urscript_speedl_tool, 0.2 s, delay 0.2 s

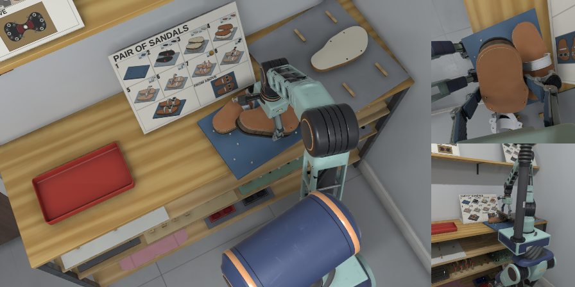R 90 1327 643, -3 100 -1, -46 -1 89, 107. Base. Camera 1428, -5 92 40, 100 5 0

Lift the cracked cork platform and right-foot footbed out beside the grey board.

speedl(in_tool([0.000, 0.000, 0.000, 0.00, 0.00, 0.00]), a=5)
rq_move(92)
set_base([0.000, 0.002, 0.01])
